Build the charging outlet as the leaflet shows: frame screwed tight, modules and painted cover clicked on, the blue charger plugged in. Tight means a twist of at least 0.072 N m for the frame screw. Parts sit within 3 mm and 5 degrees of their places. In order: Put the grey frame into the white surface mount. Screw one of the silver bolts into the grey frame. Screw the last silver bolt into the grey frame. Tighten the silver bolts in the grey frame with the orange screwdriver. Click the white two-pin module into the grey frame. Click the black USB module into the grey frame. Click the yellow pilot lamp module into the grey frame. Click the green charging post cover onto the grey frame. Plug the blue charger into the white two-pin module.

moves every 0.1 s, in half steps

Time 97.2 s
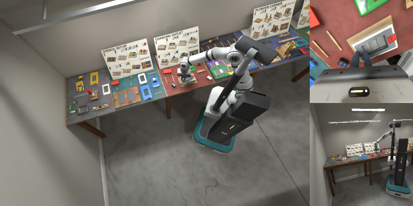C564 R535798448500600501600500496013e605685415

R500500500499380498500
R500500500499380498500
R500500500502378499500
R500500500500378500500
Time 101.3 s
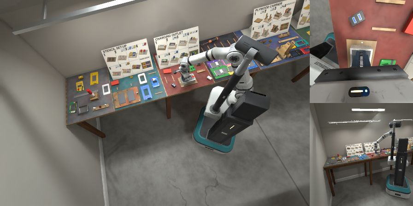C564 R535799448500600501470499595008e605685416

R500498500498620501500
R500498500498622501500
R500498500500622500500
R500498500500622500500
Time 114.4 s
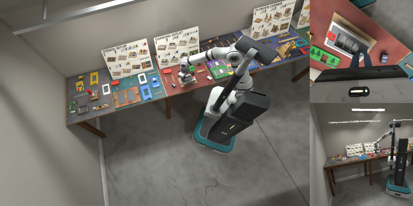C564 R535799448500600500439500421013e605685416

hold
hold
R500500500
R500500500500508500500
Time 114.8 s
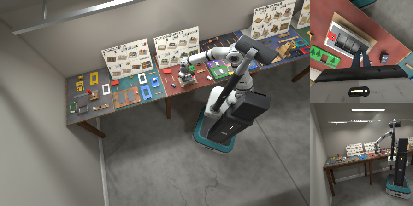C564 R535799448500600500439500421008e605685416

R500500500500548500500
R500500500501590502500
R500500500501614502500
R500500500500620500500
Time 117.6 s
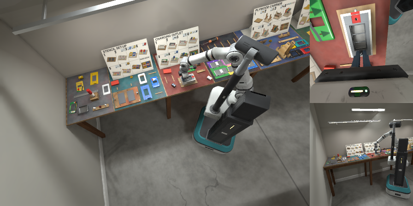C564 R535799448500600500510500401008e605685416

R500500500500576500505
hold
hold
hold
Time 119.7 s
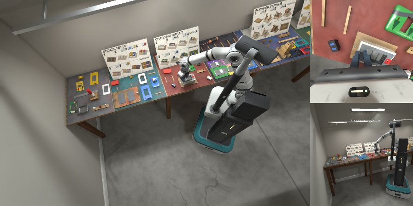C564 R535799448500600500570500571013e605685416

R500500500500380500500
R501500502499380498500
R500500500501380497500
R500500500502386499500
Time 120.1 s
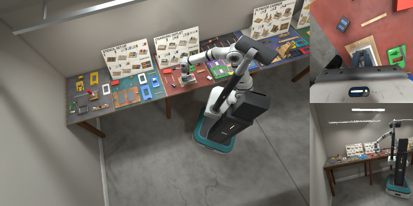C564 R535799448500600500494500600013e605685416

R500500500500424500500
hold
hold
hold
hold
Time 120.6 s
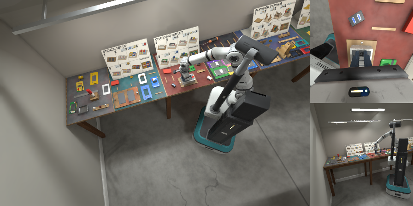C564 R535799448500600500462500593013e605685416

R500500500500500500487
hold
hold
hold
R500500500500508500500
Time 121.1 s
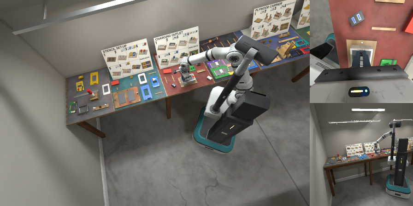C564 R535799448500600500462500592007e605685416

R500500500500546500500
R500500500500590500500
R500500500501616502500
R500500500501620502500
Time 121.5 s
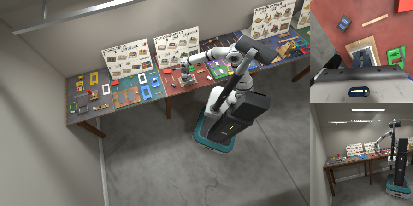C564 R535799448500600500512500599007e605685416

R500500500501620502500
R500500500500620500500
R500500500498622501500
R500500500498622501500
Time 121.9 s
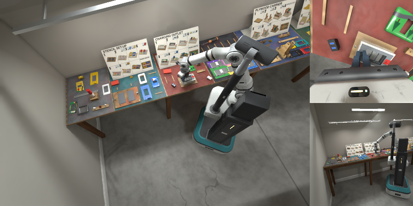C564 R535799448500600500581500558007e605685416

R500500500500622500500
R500500500500620500500
R500500500501620502500
R500500500501620502500
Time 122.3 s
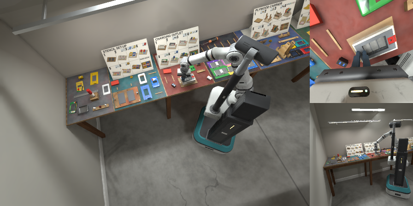C564 R535799448500600500598500479007e605685416

R500500500500622500500
R499500498500622500500
R500500500501622502500
R500500500501620502500
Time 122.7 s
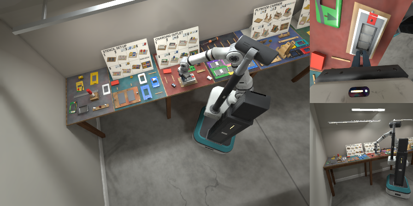C564 R535799448500600500549500413007e605685416

R500500500501620502500
R500500500500614500514
R500500500500576500505
hold
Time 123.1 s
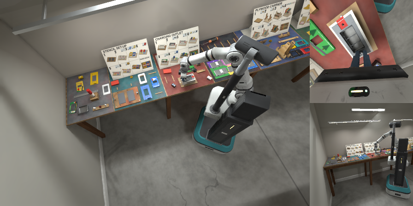C564 R535799448500600500479500402012e605685416

hold
hold
hold
R503486501500494500500
R508474505500482500500
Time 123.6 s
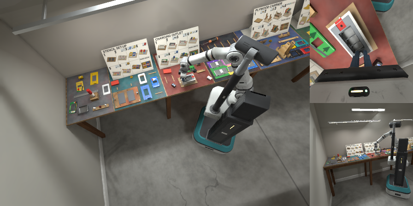C564 R536798448501600500478500402012e605685416

R528466515500460500500
R546472526500436500512
R546482526500416500500
R533490520500404500500
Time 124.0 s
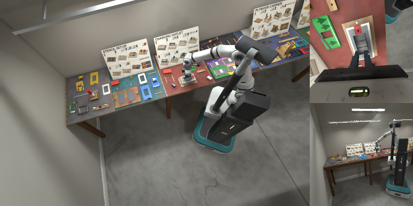C564 R543792452500600500518500402019e612682415

R526496515499398498500
R526496515499398498500
R528498515500398500500
R529498517502398499500
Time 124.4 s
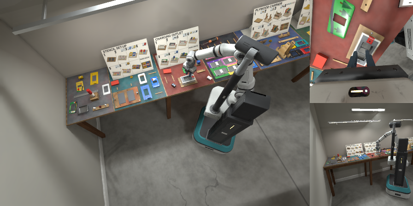C564 R548792456500600500577500437024e615681415

R532498518502398499500
R533498520500398500500
R536498520499396498500
R539498521501396497500
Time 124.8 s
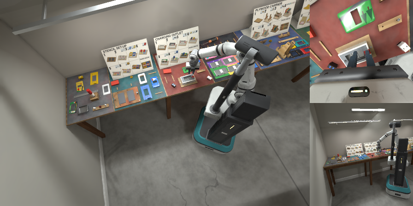C564 R555791459500600500600500502024e619680415

R539500521502398499500
R540500523500398500500
R541500524499398498500
R541500524501398497500
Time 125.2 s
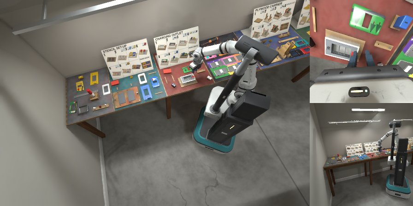C564 R563791464500600500574500567024e623679416

R540502523502398499500
R539502521500396500500
R536500520500396500500
R533502520501398497500
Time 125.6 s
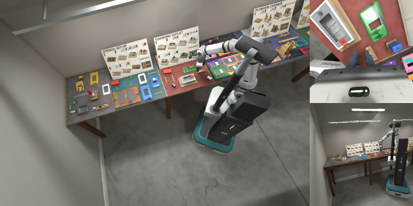C564 R570792468499600500512500599024e626678416

R532502518502398499500
R530504519502398499500
R529504517500398500500
R528506515499398498500
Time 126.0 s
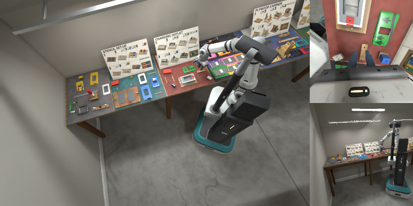C564 R577792472499600500445500583024e628678417

R526508515501396497500
R526510515502402499500
R533518520500426500500
R542530523500456500500
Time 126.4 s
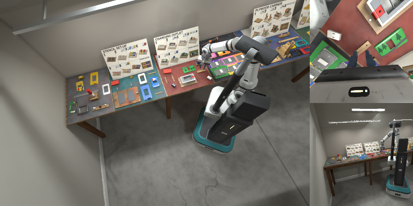C564 R582794475500600500406500534024e629678418

R536538520500480500500
R522538512
R509524506
hold
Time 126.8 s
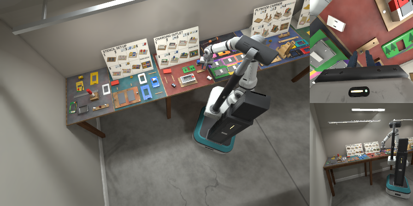C564 R587802478500600500403500525024e628679423

hold
hold
hold
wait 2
R500508500
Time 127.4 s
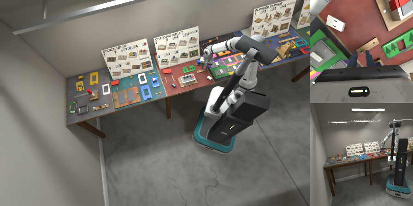C564 R587801478500600500403500525024e628679422

R500516500
R500522500
R500520500
R500512500
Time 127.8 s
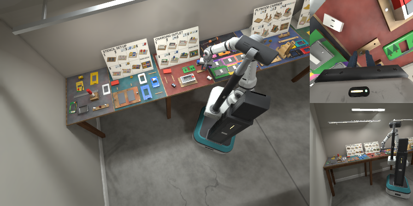C564 R587805478500600500403500525024e627680425

hold
hold
R500500500500500500475
hold
hold
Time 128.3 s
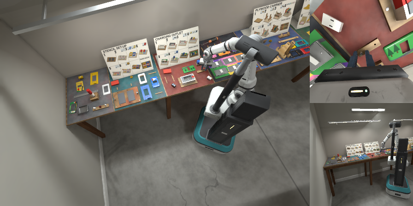C564 R587806478500600500403500525019e626680425

hold
hold
hold
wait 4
R500496500
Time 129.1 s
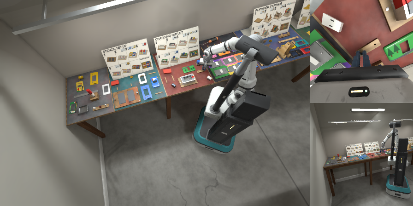C564 R587806478500600500403500525008e626680425

R500492500
R500490500
R500488500
R500486500
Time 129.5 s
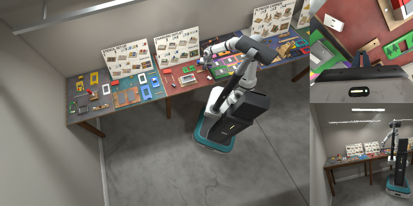C564 R587804479500600500403500525008e627680424

R500482500
R500476500500498500500
R498466497500492500500
R483450484500478500500
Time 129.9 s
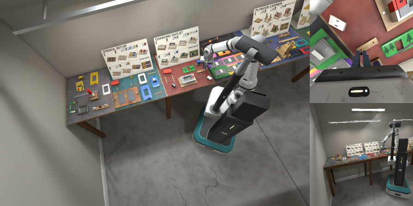C564 R587798478500600500402500522008e629679421

R465440470500460500500
R444450455500438500500
R429468442499420498500
R417486434499410498500
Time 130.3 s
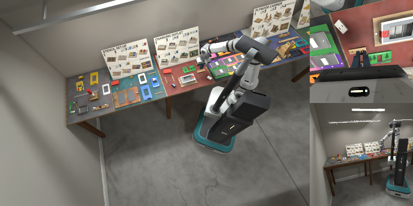C564 R575789468501600500403501476008e630677414

R414498429500410500500
R422508435498422501500
R436514445498438501500
R456520463498462501500
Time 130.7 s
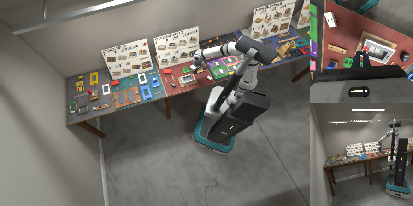C564 R561791456501600500427501432008e624678412

R472522477
R488516491
hold
hold
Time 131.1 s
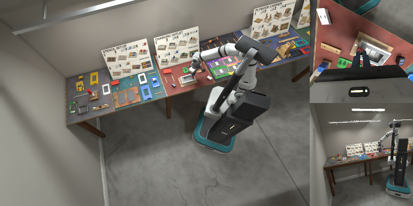C564 R558793454500600500429500430008e621679413

hold
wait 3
R499502503
R498504504
R498504504
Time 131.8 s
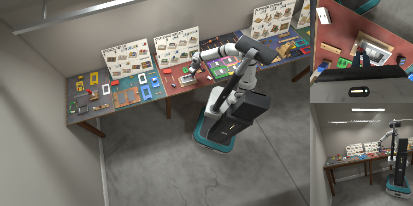C564 R558794455500600500428500430008e621679413

R498506501
R500506500
R500506500
hold
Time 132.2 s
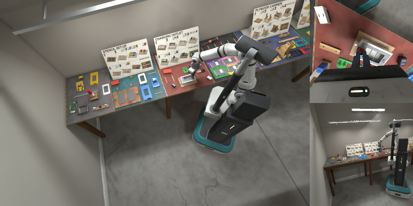C564 R558795455500600500428500430008e620679414

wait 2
R502502499
hold
R500504500
hold
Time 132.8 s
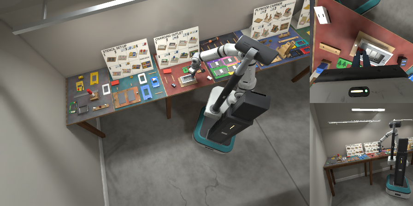C564 R558795455500600500428500430008e620679414

R500502500
hold
hold
R500506500
R500510500
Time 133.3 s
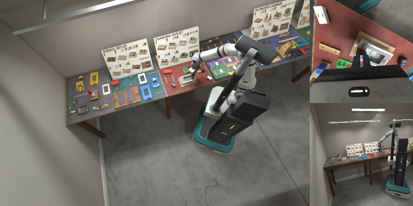C564 R558796455500600500428500430008e620679414

R500514500
R500512500500508500500
R500508500500546500500
R500502500501590502500
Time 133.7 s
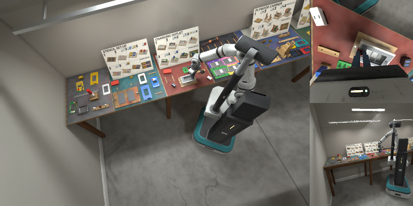C564 R558798455500600500421500439008e618680415

R498500501501616502500
R498500501501620502500
R500500500500620500500
R500500500500620500500
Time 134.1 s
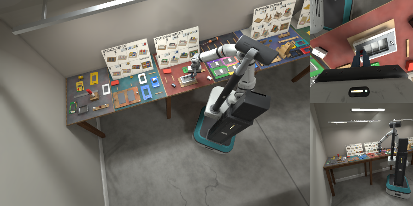C564 R558798455500600500401500515008e618680415

R500500500501622502500
R500500500501622502500
R500500500501622502500
R500500500500622500500
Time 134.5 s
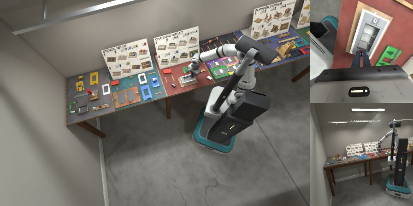C564 R558798455500600500445500583008e618680415

R500500500500622500500
R500500500500622500500
R500500500501622502500
R500500500501622502500
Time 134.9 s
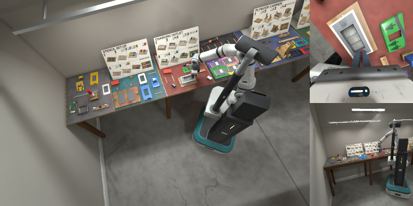C564 R558798455500600500525500597008e618680415

R500500500501620502500
R500500500500622500500
R500500500501622502500
R500500500501622502500
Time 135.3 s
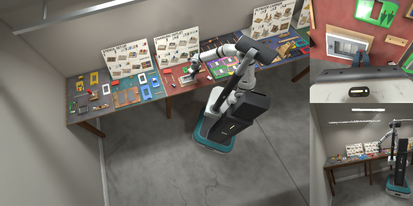C564 R558798455500600500589500546008e618680415

R500500500501622502500
R500500500498622501500
R500500500499622503500
R500500500501620502500
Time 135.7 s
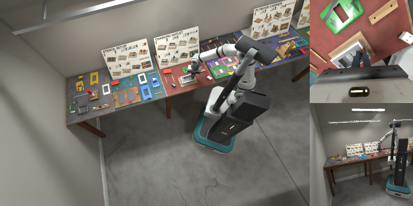C564 R558798455500600500594500465008e618680415

R500500500501620502500
R500500500500622500500
R500500500501622502500
R500500500501622502500
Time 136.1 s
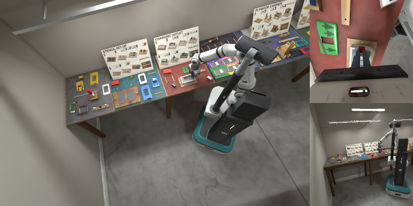C564 R558798455500600500537500407008e618680415

R500500500501622502500
R500500500500614500515
R500500500500576500505
hold
